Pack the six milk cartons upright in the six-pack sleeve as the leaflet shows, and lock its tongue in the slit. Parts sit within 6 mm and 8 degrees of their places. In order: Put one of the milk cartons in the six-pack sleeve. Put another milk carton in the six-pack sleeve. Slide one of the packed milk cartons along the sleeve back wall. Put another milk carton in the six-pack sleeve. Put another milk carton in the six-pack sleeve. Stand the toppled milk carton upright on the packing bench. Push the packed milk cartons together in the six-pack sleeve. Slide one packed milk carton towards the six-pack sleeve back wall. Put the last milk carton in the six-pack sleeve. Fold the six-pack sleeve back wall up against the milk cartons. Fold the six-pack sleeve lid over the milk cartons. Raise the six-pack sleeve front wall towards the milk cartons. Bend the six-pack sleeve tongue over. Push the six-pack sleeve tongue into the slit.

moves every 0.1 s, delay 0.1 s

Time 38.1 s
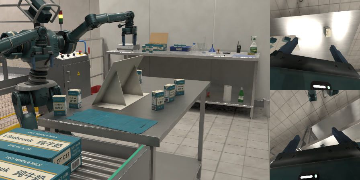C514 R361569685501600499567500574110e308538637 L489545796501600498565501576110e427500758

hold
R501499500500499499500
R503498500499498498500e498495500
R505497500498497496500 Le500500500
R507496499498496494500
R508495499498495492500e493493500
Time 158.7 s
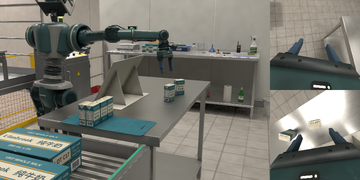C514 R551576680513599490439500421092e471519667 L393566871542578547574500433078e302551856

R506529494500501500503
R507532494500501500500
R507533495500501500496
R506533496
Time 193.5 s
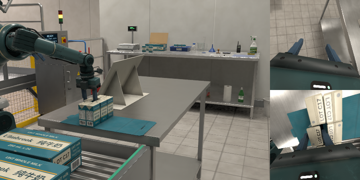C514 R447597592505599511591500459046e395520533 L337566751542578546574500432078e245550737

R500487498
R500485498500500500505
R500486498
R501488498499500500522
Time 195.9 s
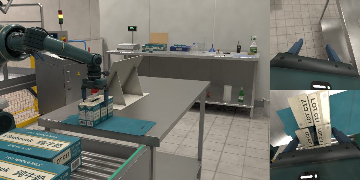C514 R454602588499600498591500459110e403519539 L337566751542578546574500432078e245551737

R500522500
R500520500
R499516500
R500511500
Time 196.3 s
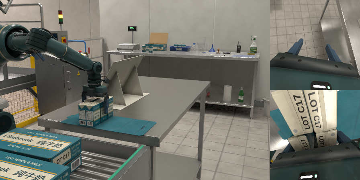C514 R454610588499600498591500459110e406520541 L337566751542578546574500432078e245551737

R500506499
hold
hold
hold
hold
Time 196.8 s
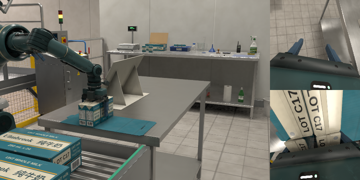C514 R454612588500600499591500459110e407520541 L337566751542578546574500432078e245551737

hold
R501500501500500500497
R502500501500500500496
R502500501500500500497
R502500500
R502500500500500500497
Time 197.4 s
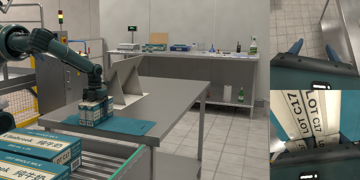C514 R454612588500600498591500459104e407520542 L337566751542578546574500432078e245551737

R502500500
R502500500500500500497
hold
hold
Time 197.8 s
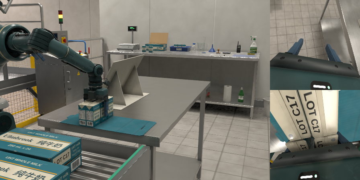C514 R455612588499600498591500459098e408520542 L337566751542578546574500432078e245551737

R501500500500500500497
hold
R501500500500500500497
hold
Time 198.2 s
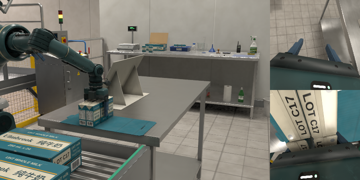C514 R455612588499600498591500459092e408520542 L337566751542578546574500432078e245551737

hold
R500500500500500500497
hold
R500500500500500500497
